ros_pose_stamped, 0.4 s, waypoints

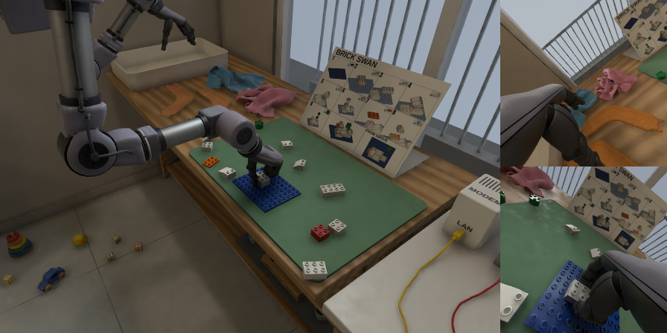R 365 -307 34, -5 4 -100, 100 -1 -5, 25, tips 14 25 124, 22 65 124, 5 65 124, -12 43 55, -28 40 50. L 415 279 262, 0 0 -100, -100 0 0, 96, tips 15 12 123, 26 -105 124, 5 -106 125, -16 -106 122, -40 -102 103. Base. Camera -88 -905 631, 46 66 -60, 82 -57 -1
right_pose: {position: {x: 0.3655, y: -0.3067, z: 0.0342}, orientation: {x: -0.710, y: -0.704, z: 0.004, w: 0.034}}
right_gripper: {position: 0.0249}
right_thumb: {thumb_x: 0.0135, thumb_y: 0.0252, thumb_z: 0.1241}
right_index: {index_x: 0.0221, index_y: 0.0649, index_z: 0.1244}
right_middle: {middle_x: 0.0050, middle_y: 0.0654, middle_z: 0.1239}
right_ring: {ring_x: -0.0118, ring_y: 0.0426, ring_z: 0.0555}
right_little: {little_x: -0.0277, little_y: 0.0401, little_z: 0.0504}
left_pose: {position: {x: 0.4145, y: 0.2788, z: 0.2619}, orientation: {x: 0.708, y: -0.706, z: 0.001, w: 0.000}}
left_gripper: {position: 0.0960}
left_thumb: {thumb_x: 0.0150, thumb_y: 0.0120, thumb_z: 0.1231}
left_index: {index_x: 0.0259, index_y: -0.1055, index_z: 0.1244}
left_middle: {middle_x: 0.0050, middle_y: -0.1063, middle_z: 0.1253}
left_ring: {ring_x: -0.0161, ring_y: -0.1063, ring_z: 0.1217}
left_little: {little_x: -0.0397, little_y: -0.1021, little_z: 0.1032}
base: {forward: 0.0000, left: 0.0000, turn_left: 0.000}

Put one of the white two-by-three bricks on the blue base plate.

right_pose: {position: {x: 0.3681, y: -0.3099, z: 0.0332}, orientation: {x: -0.711, y: -0.702, z: 0.005, w: 0.035}}
right_gripper: {position: 0.0100}
right_thumb: {thumb_x: 0.0220, thumb_y: 0.0696, thumb_z: 0.1021}
right_index: {index_x: 0.0202, index_y: 0.0447, index_z: 0.1170}
right_middle: {middle_x: 0.0050, middle_y: 0.0457, middle_z: 0.1143}
right_ring: {ring_x: -0.0117, ring_y: 0.0427, ring_z: 0.0554}
right_little: {little_x: -0.0273, little_y: 0.0394, little_z: 0.0509}
left_pose: {position: {x: 0.4144, y: 0.2794, z: 0.2621}, orientation: {x: 0.708, y: -0.706, z: 0.000, w: 0.000}}
left_index: {index_x: 0.0259, index_y: -0.1054, index_z: 0.1244}
left_middle: {middle_x: 0.0050, middle_y: -0.1062, middle_z: 0.1253}
left_little: {little_x: -0.0397, little_y: -0.1020, little_z: 0.1032}
